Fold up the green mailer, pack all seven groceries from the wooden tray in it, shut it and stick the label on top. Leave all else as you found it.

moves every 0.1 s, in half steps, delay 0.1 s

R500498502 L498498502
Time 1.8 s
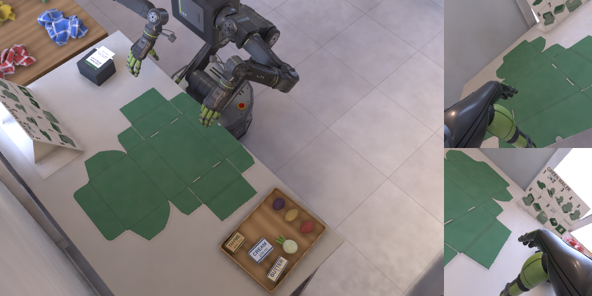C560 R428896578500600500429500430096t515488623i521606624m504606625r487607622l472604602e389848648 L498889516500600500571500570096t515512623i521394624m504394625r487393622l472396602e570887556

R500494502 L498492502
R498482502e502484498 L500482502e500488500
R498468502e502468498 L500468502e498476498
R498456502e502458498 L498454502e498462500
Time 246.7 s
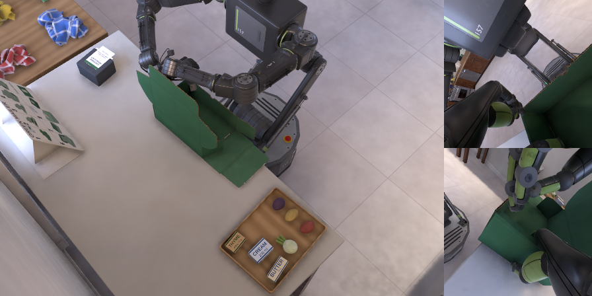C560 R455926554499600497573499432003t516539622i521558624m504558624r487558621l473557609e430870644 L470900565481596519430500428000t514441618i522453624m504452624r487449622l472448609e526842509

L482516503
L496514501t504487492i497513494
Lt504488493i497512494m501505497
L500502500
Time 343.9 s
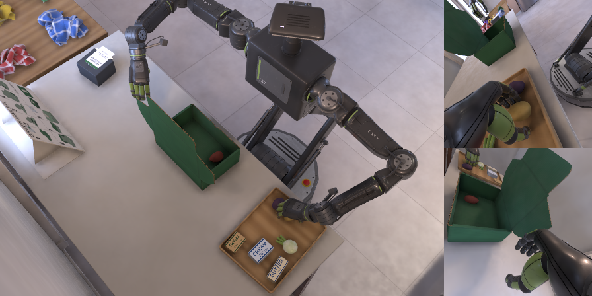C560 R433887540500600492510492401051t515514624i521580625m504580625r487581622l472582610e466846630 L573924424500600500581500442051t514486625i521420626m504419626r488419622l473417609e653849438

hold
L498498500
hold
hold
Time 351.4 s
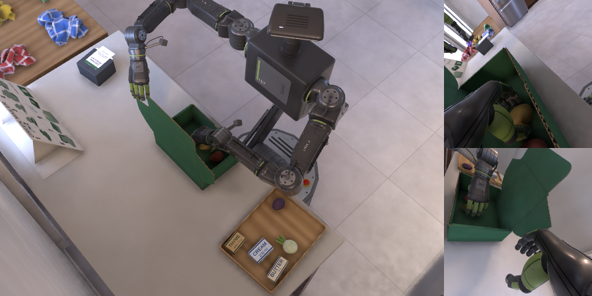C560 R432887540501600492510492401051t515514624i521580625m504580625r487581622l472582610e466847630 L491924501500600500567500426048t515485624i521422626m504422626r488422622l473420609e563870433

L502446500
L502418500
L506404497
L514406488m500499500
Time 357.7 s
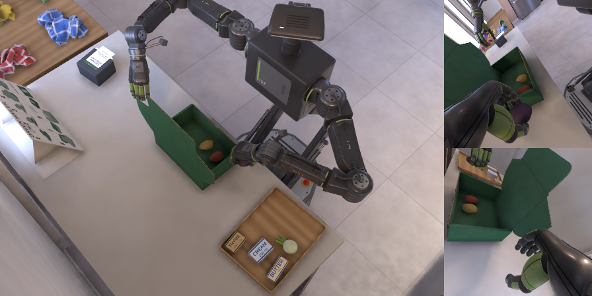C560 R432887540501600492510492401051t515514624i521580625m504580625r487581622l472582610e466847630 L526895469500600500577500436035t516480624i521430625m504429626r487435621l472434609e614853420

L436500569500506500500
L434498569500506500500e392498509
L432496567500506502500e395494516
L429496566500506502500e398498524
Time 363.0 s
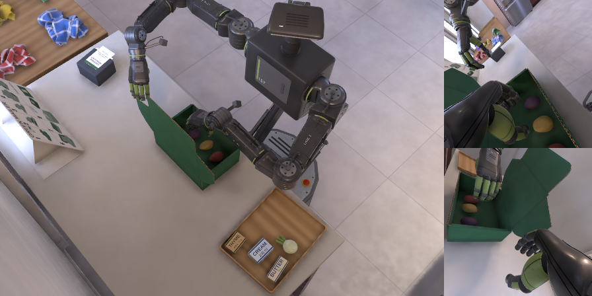C560 R432887539501600492510492401051t515514624i521580625m504580625r487581622l472582610e466846630 L490898500497600498570500428046t515484624i521423626m504423625r487422622l472420609e562855431

L561502426496494503500
L561500424496494503500
L560498420496492503500e597490473
L560498420496492503500
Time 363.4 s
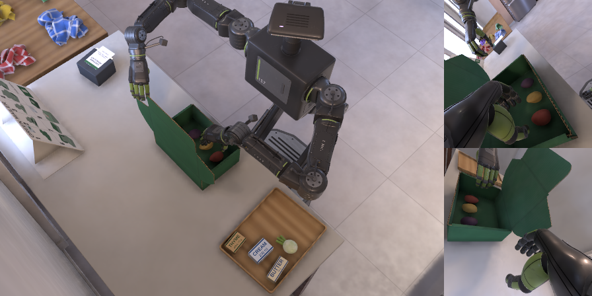C560 R432887540501600492509492401051t515514624i521580625m504580625r487581622l472582610e466846630 L503898483495600495573500432046t515484624i521423626m504423625r487422622l472420609e582855422

L560498420496494503500
L562498419496494503500
L564500419496494501500
L563498421496494501500
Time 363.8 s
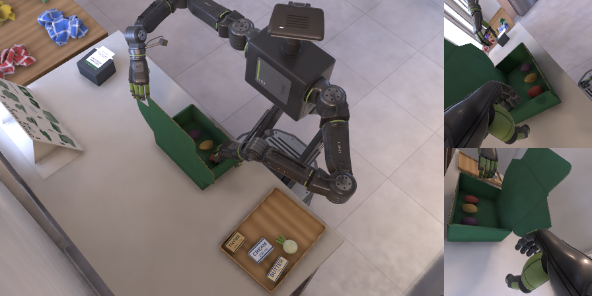C560 R432887540501600492510492401051t515514624i521580625m504580625r487581622l472582610e466847630 L516898466493599492577500436046t515484624i521423626m504423625r487422622l472420609e604854420

L561498424496494503500e591486514
L561500424494494503500
L561500422494494503500
L559500422496494503500
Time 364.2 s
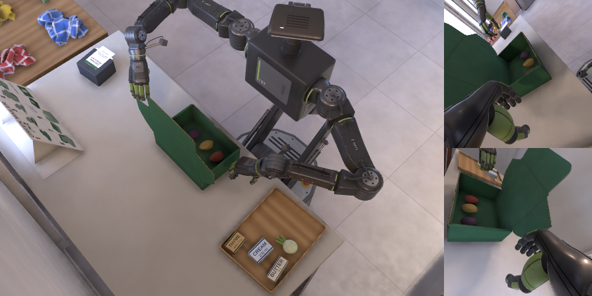C560 R432887540501600492510492401051t515514624i521580625m504580625r487581622l472582610e466847630 L529898449491599488580500439046t515484624i521423626m504423625r487422622l472420609e625852423

L554502421498494502500
L544506416498496500500
L533512412
L527516411
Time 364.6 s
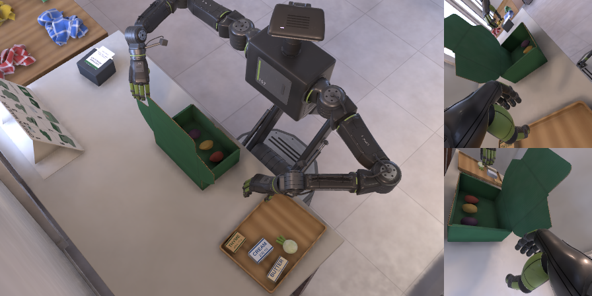C560 R433887540501600492510492401051t515514624i521580625m504580625r487581622l472582610e466847630 L541899431490598486582500443046t515484624i521423626m504423625r487422622l472420609e638851428

L525516411
L526516409e498498498
L526518407
L526518407
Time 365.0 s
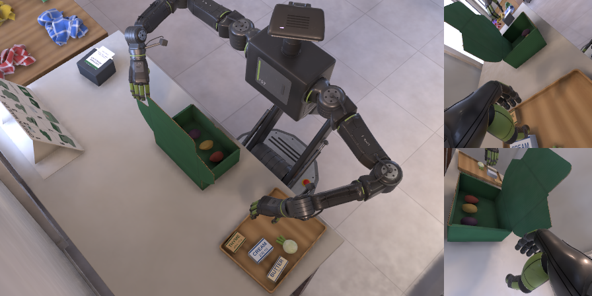C560 R432887540501600492510492401051t515514624i521580625m504580625r487581622l472582610e466847630 L546903412490599486582500443046t515484624i521423626m504423625r487422622l472420609e639852428

L524518407
L522516409
L520516410
L523522411
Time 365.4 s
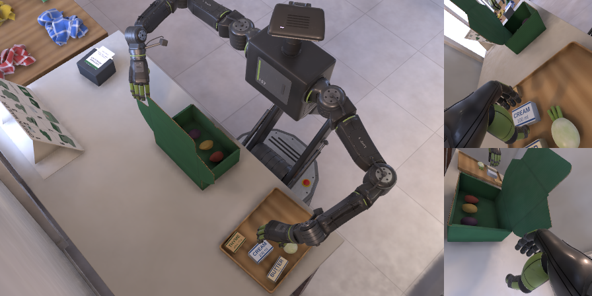C560 R432887539500600492510492401051t515514624i521580625m504580625r487581622l472582610e466847630 L552907391490599486582500443046t515484624i521423626m504423625r487422622l472420609e633854426

L524530419
L518534447
L508532476
L503518493
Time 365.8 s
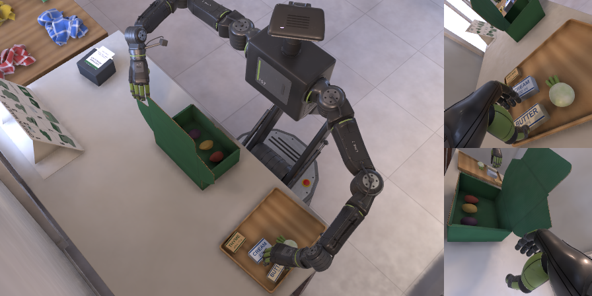C560 R432887539501600492510492401051t515514624i521580625m504580625r487581622l472582610e466847630 L556913375490599487582501442046t515484624i521423626m504423625r487422622l472420609e623858423

L502504500
hold
hold
hold
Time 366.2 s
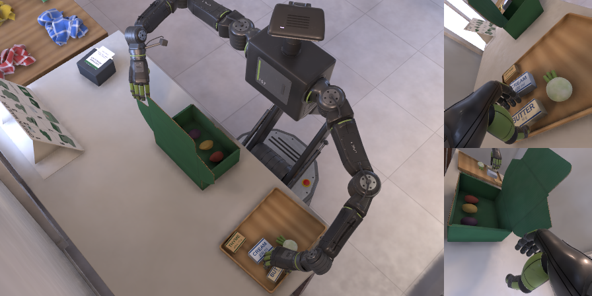C560 R432887539501600492510492401051t515514624i521580625m504580625r487581622l472582610e466847630 L556916374490599486582500443046t515484624i521423626m504423625r487422622l472420609e622859423

hold
hold
L500498502
hold
L500498502
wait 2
L500512502e498498500
L500526500
L500528500
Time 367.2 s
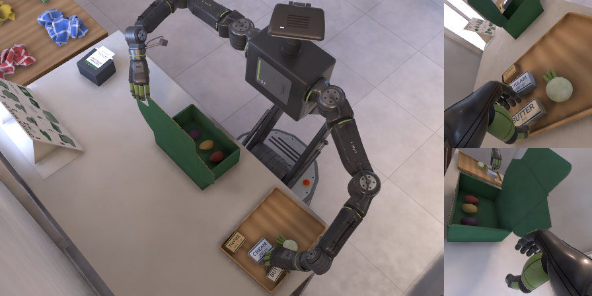C560 R432887539501600492510492401051t515514624i521580625m504580625r487581622l472582610e466847630 L556917374490599486582500443046t515484624i521423626m504423625r487422622l472420609e622858423

L500526502
L502516502
L504510501
hold
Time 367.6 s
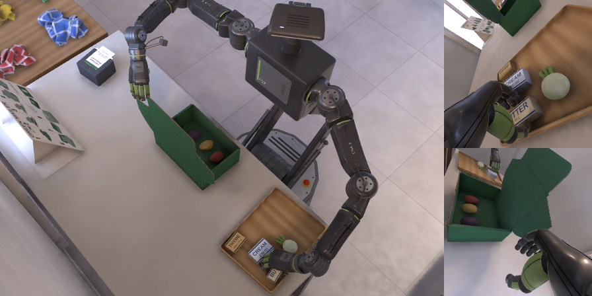C560 R432887539501600492510492401051t515514624i521580625m504580625r487581622l472582610e466847630 L556923374490599486582500443044t515482624i521423626m504423625r487422622l472420609e621860423

L502502500
hold
Lt500504500
Lt500497500i500506499m500504500r500505500l500504500
Lt500496500
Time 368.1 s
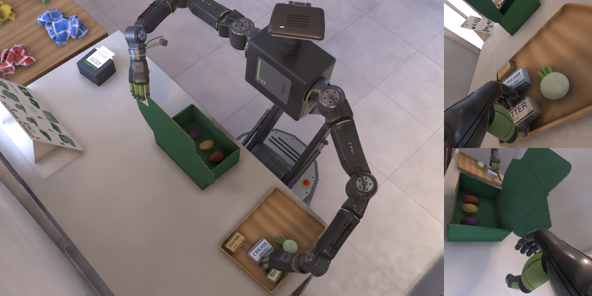C560 R432887540501600492510492401051t515514624i521580625m504580625r487581622l472582610e466847630 L556923374490598486582500443043t515481624i521423626m504423625r487422622l472420609e621861423

Lt500501500i500505500m500504500r500505500
Li500504500m500504500r500505500l500504500
Lm500504500r500505500l500504500
Li500505500m500504500r500505500l500504500
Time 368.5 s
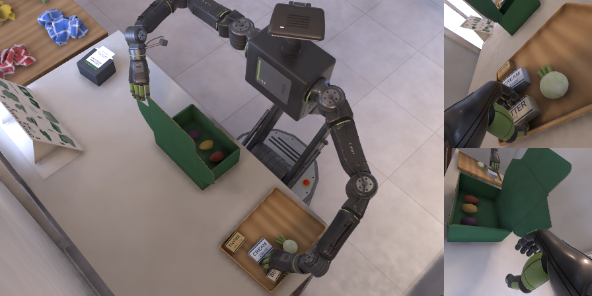C560 R432887539501600492510492401051t515514624i521580625m504580625r487581622l472582610e466847630 L556924374490599486582500443035t515479624i521430625m504428625r487429622l472425609e621861423

Lm500504500r500505500l500505500
Li500501500m500504500r500501500l500505500
Li500498500m500504500l500505500
Lt500500501i500501500m500499500r500501500l500505500
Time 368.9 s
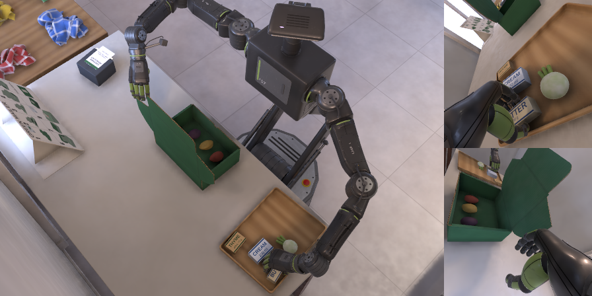C560 R432887539501600492510492401051t515514624i521580625m504580625r487581622l472582610e466847630 L556924374490599486582500443033t515481624i521432625m504432625r487432622l472431609e621861423

Lt500494500i500504500m500500499
L504494499t501489498i500507498m500502499r500502499
L504474501t501485497i500508498m500504499r500503499
L501450508
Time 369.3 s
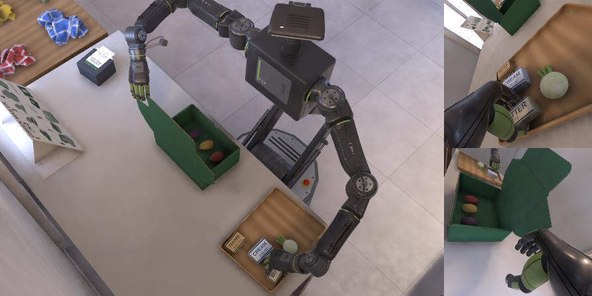C560 R432887539501600492510492401051t515514624i521580625m504580625r487581622l472582610e466847630 L556923374491599486582500443031t515479624i521433625m504432625r487433622l472435610e621861423

L491440534t500486497i500509498m500504499l500502500
L481442562m500504499
L474456581
L472472591
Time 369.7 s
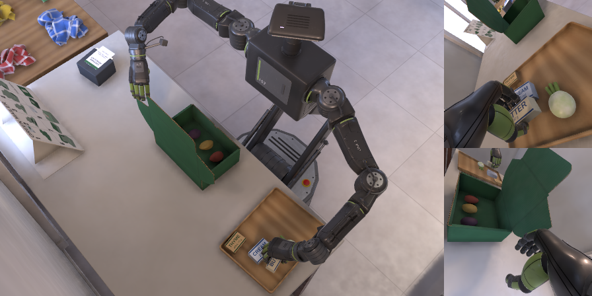C560 R433887539501600492510492401051t515514624i521580625m504580625r487581622l472582610e466847630 L554911383490598485582499443030t516478624i521433625m504433625r487434622l472437609e628856424

L470482596e534484513
L470482596e526484510
L472482593
L472480593
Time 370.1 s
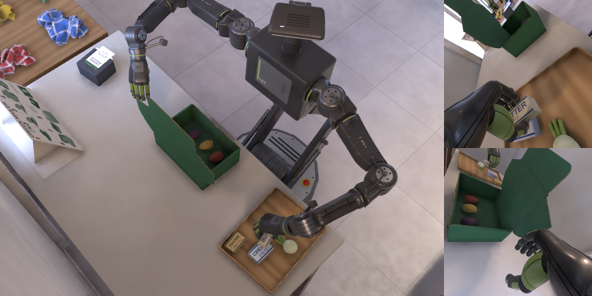C560 R432887539501600492510492401051t515514624i521580625m504580625r487581622l472582610e466846630 L547908403491598485582499443030t516478624i521433625m504433625r487434622l472437609e635853427

L462476591500502502500
L450470585500504502500
L441470578502506500500
L435472575502508500500e446498478
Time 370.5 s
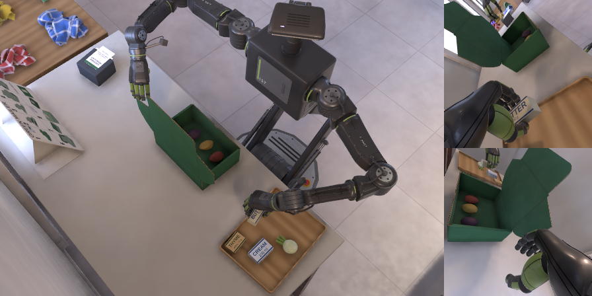C560 R433887540501600492510492401051t515514624i521580625m504580625r487581622l472582610e466846630 L537903422490598485581500441030t516478624i521433625m504433625r487434622l472437609e634853426

L430474574500508502500e436494478
L430474572500508502500
L432474569500510500500
L434476569500510500500
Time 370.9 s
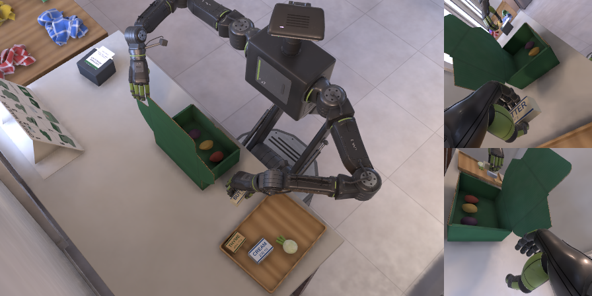C560 R432887540501600492510492401051t515514624i521580625m504580625r487581622l472582610e466847630 L522897438489598487577500436030t516478624i521433625m504433625r487434622l472437609e621852422

L434482569500508502500
L432490571500508502500e414494495
L432496573500508502500
L433498575500508500500
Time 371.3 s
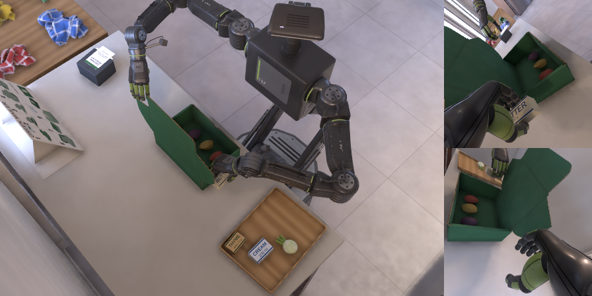C560 R432887540501600492510492401051t515514624i521580625m504580625r487581622l472582610e466846630 L507895453488598487573500431030t516478624i521433625m504433625r487434622l472437609e602852419

L434498573500508500500
L436502571500510502500
L445522561500508502500e426508520
L459548547500506502500
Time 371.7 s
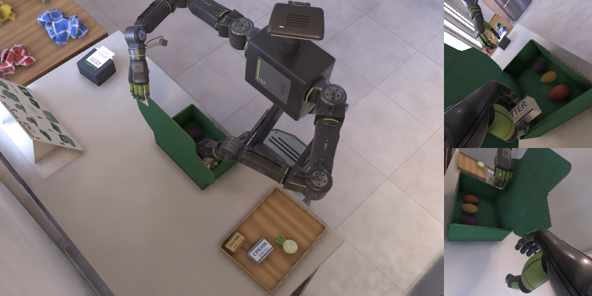C560 R432887540501600492510492401051t515514624i521580625m504580625r487581622l472582610e466846630 L492896468487599488568500427030t516478624i521433625m504433625r487434622l472437609e582852422

L480574525
L498586510
L506572501
L504546499t499486497r501502500
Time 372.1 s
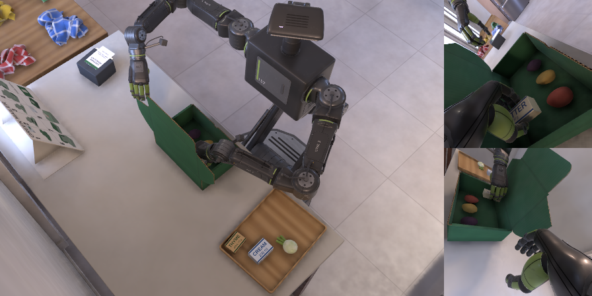C560 R432887540501600492510492401051t515514624i521580625m504580625r487581622l472582610e466847630 L487912473487598488567500426030t516478624i521433625m504433625r487434622l472437609e575860425

L502522498
hold
L504498499
hold
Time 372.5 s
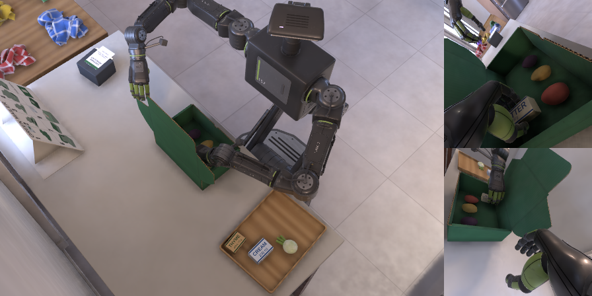C560 R432887540501600492510492401051t515514624i521580625m504580625r487581622l472582610e466847630 L487917473487598488567500425030t515478624i521433625m504433625r488433622l472437609e575863426

L502500500
L500512498
L500526498
L502528500e496508503
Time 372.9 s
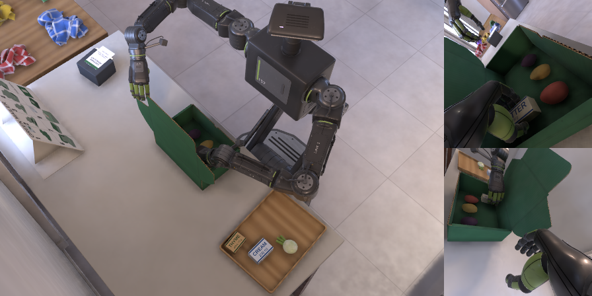C560 R432887540501600492510492401051t515514624i521580625m504580625r487581622l472582610e466847630 L487919473487598488567500426030t515478624i521433625m504433625r488433622l472437609e575864426

L504522499
L504514499
L504508499
hold
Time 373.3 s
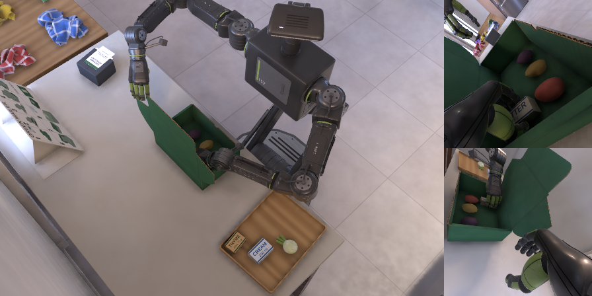C560 R432887540501600492510492401051t515514624i521580625m504580625r487581622l472582610e466847630 L487924473487598488567500425030t515478624i521433625m504433625r488433622l472437609e575866426

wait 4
L504498499
hold
hold
hold
Lt500493499i499504499m500502500
Lt500501500i500501500m500501500r500501500
Lt500502500i500498500m500498500r500498500l500498500
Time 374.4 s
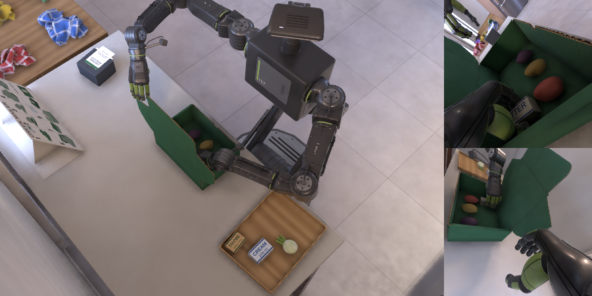C560 R432887540501600492510492401051t515514624i521580625m504580625r487581622l472582610e466847630 L488924473487598488567500425030t515478624i521433625m504433625r488433622l472437609e575866426

Lt500504500i501496500m500495500r500495500l500495500
Lt500505500i500491500m500491500r500489500l500488500
Lr500491500l500486500
Lt500501500
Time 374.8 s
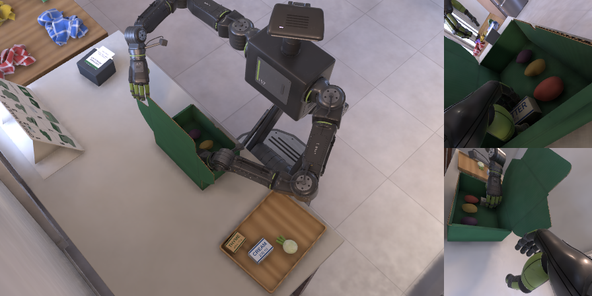C560 R432887540501600492510492401051t515514624i521580625m504580625r487581622l472582610e466847630 L488924473486598488567500425039t515483624i522429625m504428625r488428622l472432610e575866426

Lt500498500r500499499
hold
hold
L502474500
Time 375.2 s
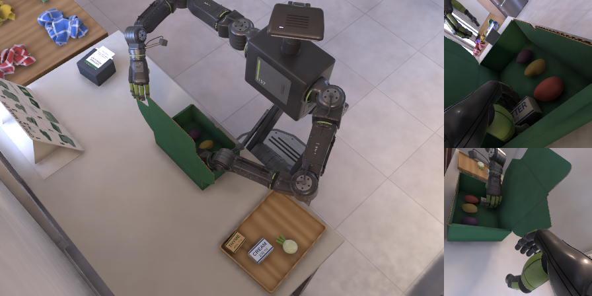C560 R432887540501600492510492401051t515514624i521580625m504580625r487581622l472582610e466847630 L488924473486598488567500425044t515483624i521424625m504424625r488423621l472421610e575866426

L502446500
L504420499
L506408497t500501500i500499500m500499500r500499500l500499500
L513406490
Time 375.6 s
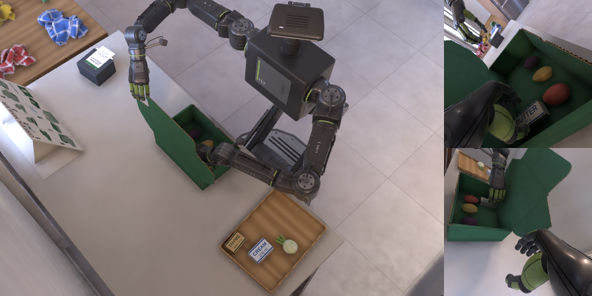C560 R432887540501600492510492401051t515514624i521580625m504580625r487581622l472582610e466847630 L488912473486598488567501425043t515482624i521424625m504424625r488423621l472421610e576862425

L525420480500498498500t500504500i500497500m500497500r500496500l500496500e524454486
L548452460m500497500e550470482
L566482441500498500500t500505500i500495500m500495500r500495500l500495500e578492480
L574500430e592502482
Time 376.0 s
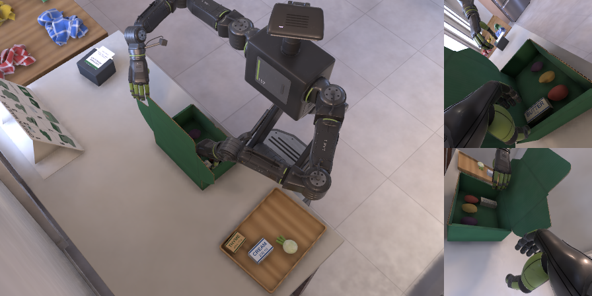C560 R432887540501600492510491401051t515514624i521580625m504580625r487581622l472582610e466847630 L495898466487598488567500426050t515486624i521421625m504421625r488420621l472418610e582853422

L574502430500498500500t500505500i500495500m500495500r500495500l500496500
L572500432
L573498434500498498500
L575500436l501499500
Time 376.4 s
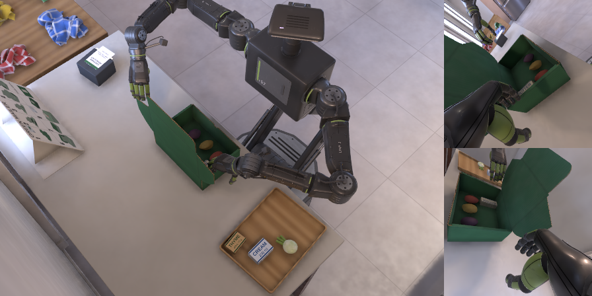C560 R432887540501600492510492401051t515514624i521580625m504580625r487581622l472582610e466847630 L511898451486598488569500427059t515490624i521416625m504416625r488415621l472413610e602854419

L575500436500498500500e580494510
L570500430e575492513
L563506425502498500500e563496514
L550514419
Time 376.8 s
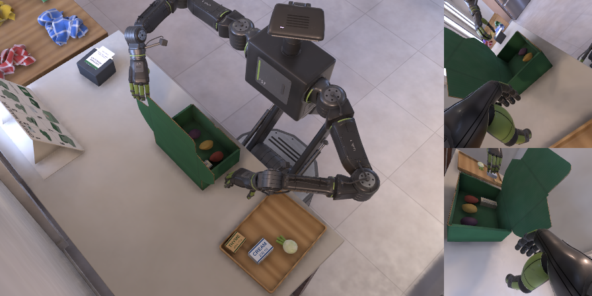C560 R432887540501600492510492401051t515514624i521580625m504580625r487581622l472582610e466847630 L526899437487598488569500428060t515491624i521416625m504415625r488414621l473412610e620853421

L535520414
L529524413
L529524411498500498500
L531526410
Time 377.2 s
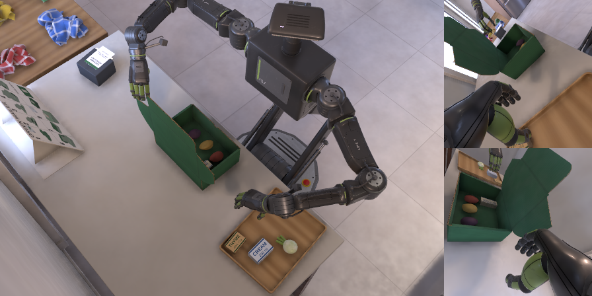C560 R432887540501600492509492401051t515514624i521580625m504580625r487581622l472582610e466846630 L534903418487598488570501428060t515491624i521416625m504415625r488414621l473412610e626854423

L529528411
L528526409
L529528413e477504493
L522546436
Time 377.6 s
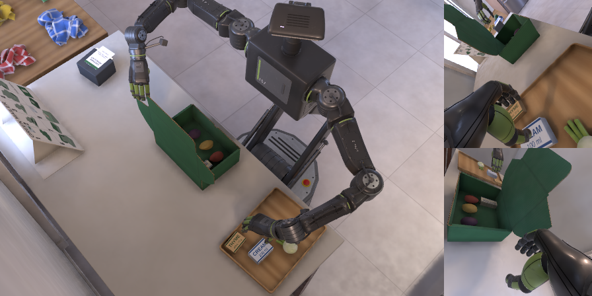C560 R432887539501600492510492401051t515514624i521580625m504580625r487581622l472582610e466846630 L540909398487598488570500428060t515491624i521416625m504415625r488414621l473412610e624857423

L514562459
L507558483
L503540495
L502520502
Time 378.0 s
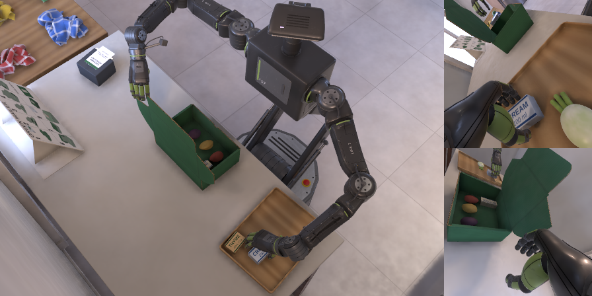C560 R432887539501600492510492401051t515514624i521580625m504580625r487581622l472582610e466847630 L543921390487598488570500428060t515491624i521416625m504415625r488414621l473412610e619860422

hold
hold
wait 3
L498498502
hold
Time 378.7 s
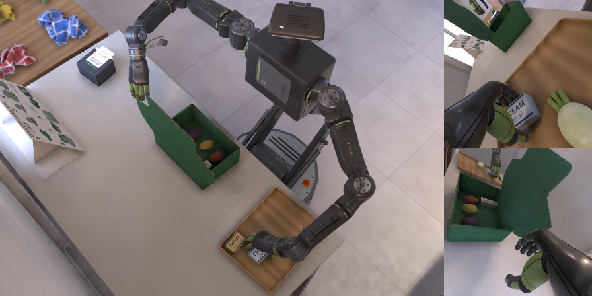C560 R432887539501600492510492401051t515514624i521580625m504580625r487581622l472582610e466847630 L543923390488598488570500428060t515491624i521416625m504415625r488414621l473412610e619861422

hold
hold
Lt500495500i500505500m500505500r500505500l500503500
hold
Lt500495500i500505500m500505500r500505500l500503499
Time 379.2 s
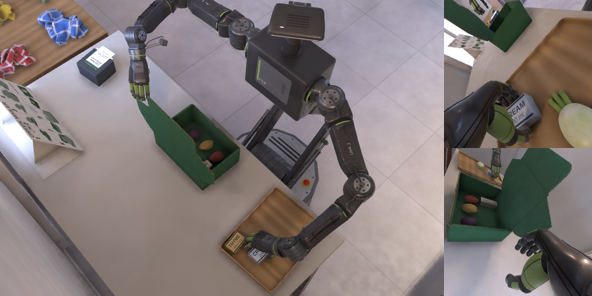C560 R432887539501600492510492401051t515514624i521580625m504580625r487581622l472582610e466847630 L542923391488598488570500428059t515491624i521416625m504416625r488415621l473413610e619861422

Lt500496500i500505500m500505500r500505500l500503499
Lt500496500i500505500m500505500r500505500l500504500
Lt500501500i499500500m500502500r500505500l499505500
Lt500495500i500501500r500505500l500507500
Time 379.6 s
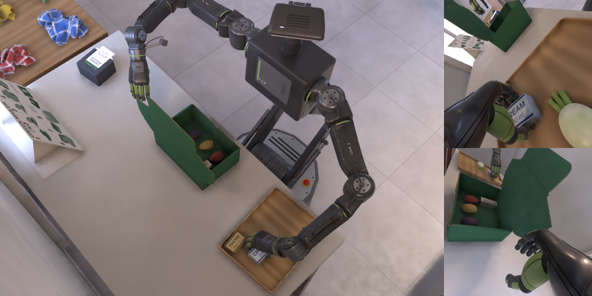C560 R432887539501600492510492401051t515514624i521580625m504580625r487581622l472582610e466847630 L542923391488598488570500428049t515487624i521422626m504422625r488422621l473418609e619861422

Lt501488498i500504499r500501500l500505500
Lt501483498i500507499m500502499
Lr500501500
Lt500485498i499509499m500505499l500502500
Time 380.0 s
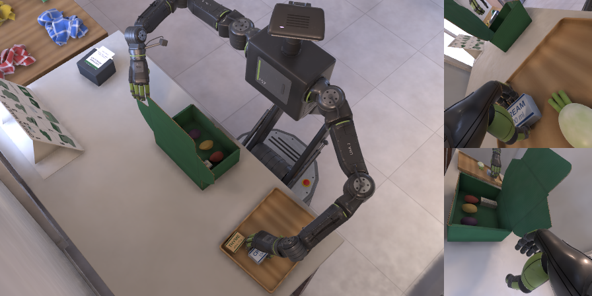C560 R432887539501600492510492401051t515514624i521580625m504580625r487581622l472582610e466847630 L542923390488598488570500428048t516485624i521422625m504422625r487423622l473424609e619861422

L502484502
L502460502
L497442517i500509499
L485438545
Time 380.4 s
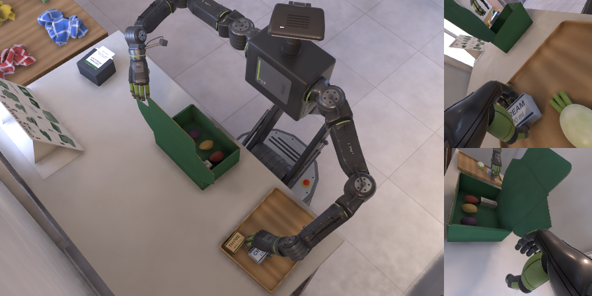C560 R432887539501600492510492401051t515514624i521580625m504580625r487581622l472582610e466847630 L543920390488598488570500428047t516485624i521422625m503422625r487423622l473426609e620860422

L477448570
L471460587e521480503
L470470594
L470472594
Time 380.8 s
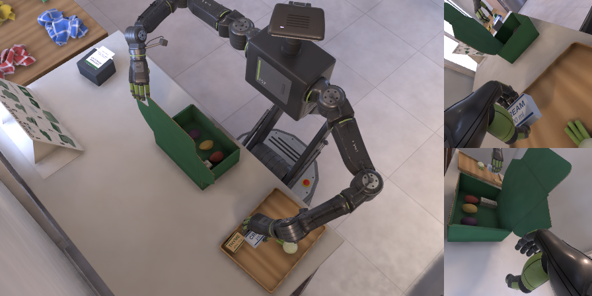C560 R432887540501600492510492401051t515514624i521580625m504580625r487581622l472582610e466847630 L538909404488598487570499428047t516485624i521422625m503422625r487423622l473426609e624856423

L467472590t499485498m501505499
L461470585
L449466579
L443464576e451488487
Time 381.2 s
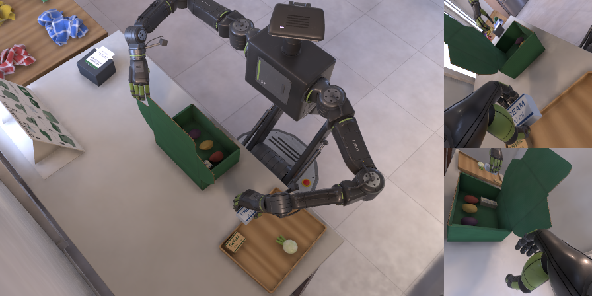C560 R432887540501600492510492401051t515514624i521580625m504580625r487581622l472582610e466847630 L530904423488598487570499428047t515485624i521422625m504422625r487423622l473426609e624855423

L441466574502502502500
L439468574
L439476574500502500500
L437486575
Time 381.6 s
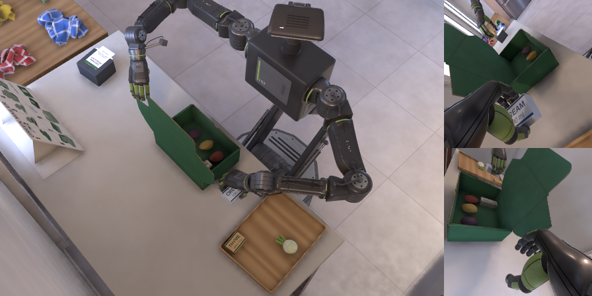C560 R432887540501600492510492401051t515514624i521580625m504580625r487581622l472582610e466847630 L517897439487598488569500428047t515485624i521423625m504422625r487423622l473426609e612853420

L437494575500502502500e421494500
L437496577500502502500e420492504
L439496576e418494509
L439498578e411496516
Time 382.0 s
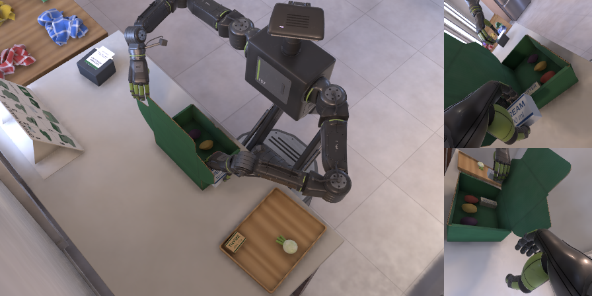C560 R432887539501600492510492401051t515514624i521580625m504580625r487581622l472582610e466846630 L502895455488598488568500427047t515485624i521423625m504422625r487423622l473426609e594851420

L439496576500502502500e416496519
L439492576
L441496574
L441500574500502500500
